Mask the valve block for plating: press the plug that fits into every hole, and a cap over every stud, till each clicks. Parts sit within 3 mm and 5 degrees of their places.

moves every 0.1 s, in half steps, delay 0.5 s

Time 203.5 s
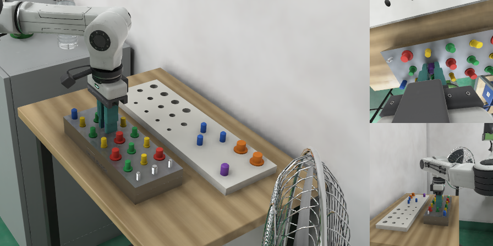C532 R463675521500600500560500420017e385622546

hold
R499492501
R499482501
R501468499
R509458495
R529456488
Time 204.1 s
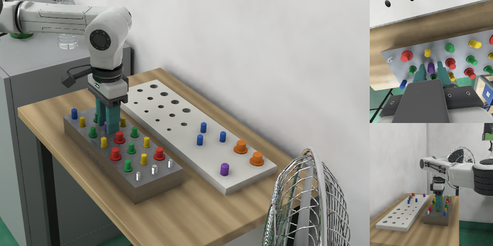C532 R463675521500600500560500420031e385621546

R551464479e567476521
R575478470e596482521
R589490464e612492515
R597496462e619496507
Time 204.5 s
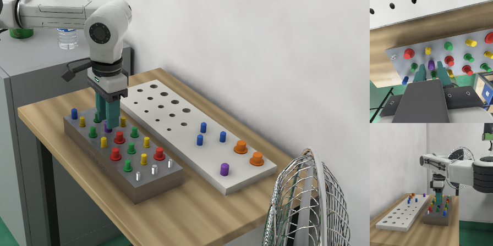C532 R464669521500600500560500420031e387618547

R599498463
R600498459
R602498455
R601500454
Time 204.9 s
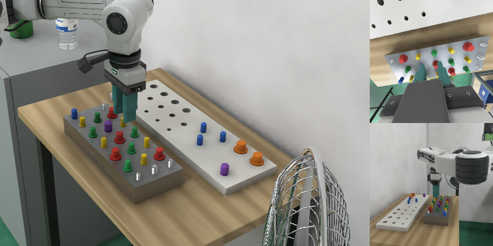C532 R478664515500600500560500420031e405615551

R598504456e602494471
R597504459e598490466
R594504462e592492462
R578524468e572508463
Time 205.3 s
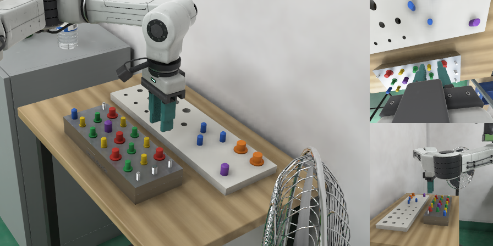C532 R500663506500600500560500420031e430614549

R557546476e547520469
R536562487e525530480
R522560494
R509550498
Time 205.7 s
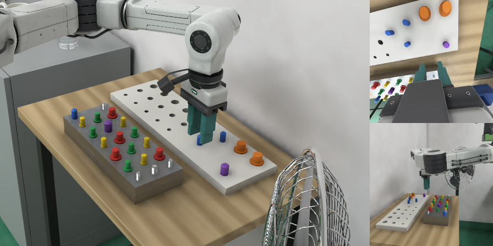C532 R520664497499600500560500420031e452613541

R503536500
R500524500
R500516500
R499506501
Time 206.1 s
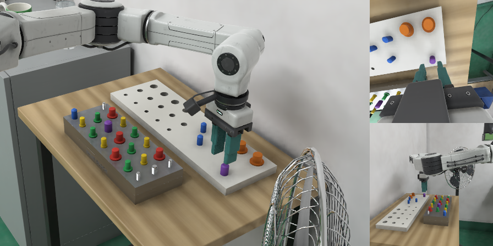C532 R529675494500600500560500420031e459618536

hold
hold
hold
hold
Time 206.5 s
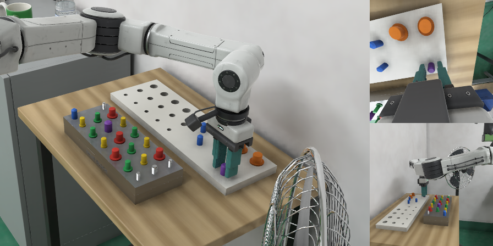C532 R530681494500600500560500420031e459622535

R500498500500500500469
hold
hold
hold
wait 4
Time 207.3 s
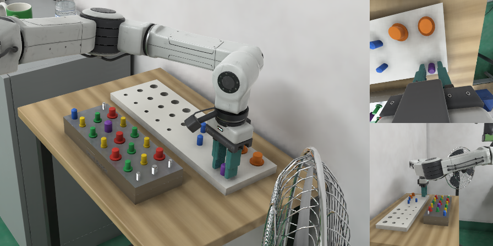C532 R530681494500600500560500420031e459622535

hold
hold
hold
hold
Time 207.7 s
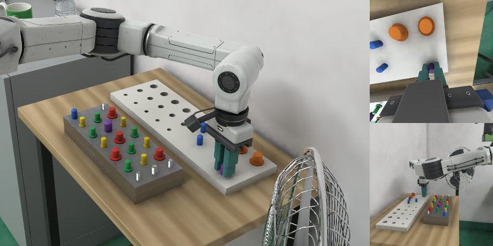C532 R530681494500600500560500420017e459622535

R500494500
R500486500
R497472500
R493462498
R483452496e492472509
R471448494e486470515
R447456488e470480521
R427472484e457494524
R416484481e452502524
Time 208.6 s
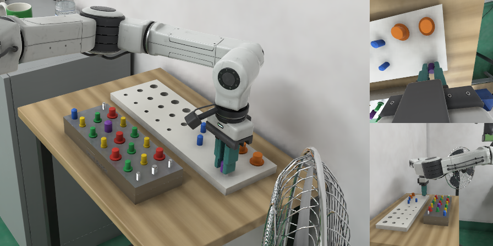C532 R529677494500600500560500420017e459620536

R413498478e452510521
R419500475e458510516
R426498474e464508513
R438502478
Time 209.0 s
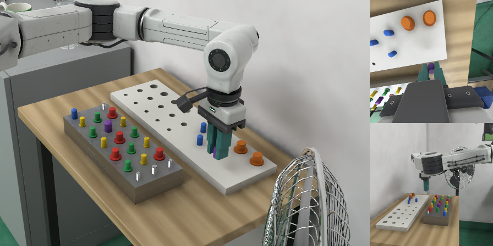C532 R521668492501600500560500420017e453615540

R449506484
R460506488
R469506490
R483508493
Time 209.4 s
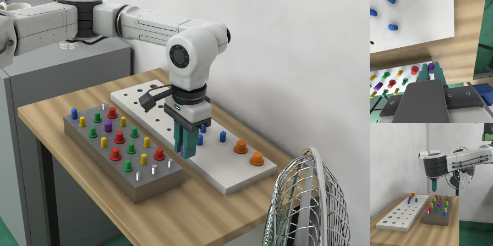C532 R504667488501600500560500420017e444617544

R495508497
R499506499
hold
hold
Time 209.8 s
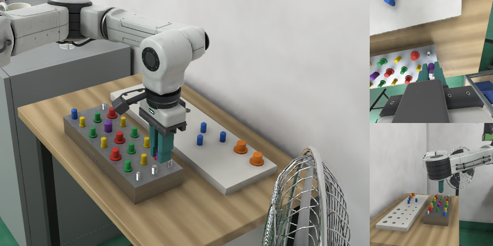C532 R493668484500600500560500420017e439619545

hold
R501500499
R501502499
R501504499
